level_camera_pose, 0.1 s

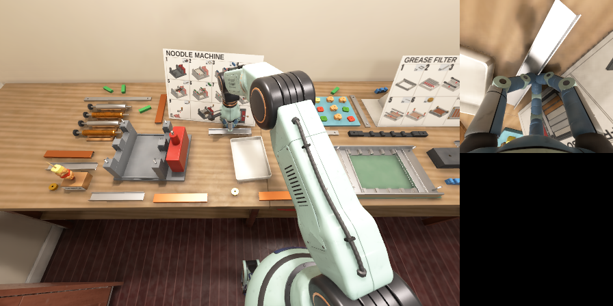R 1 684 578, 0 100 -1, -2 1 100, 0, tips 0 -9 144, 5 4 144, -6 4 144. Base. Head 0 57. Camera 696, 0 84 54, 100 0 0
R500671395500600499498501600000t500500500i500500500m500500500 B500500500 E500500

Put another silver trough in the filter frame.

R500670395500600500498500600028t500523485i472483475m527484476
